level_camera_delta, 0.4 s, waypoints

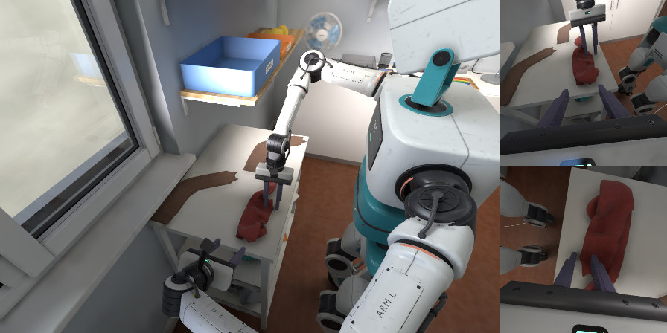R 64 743 615, -6 98 -20, -96 0 30, 34. L -77 657 384, 28 61 74, 93 1 -36, 69. Base. Camera 1545, -2 66 75, 100 2 0

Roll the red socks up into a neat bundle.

R500502500500500501479 L499500499501500499500 B500500500
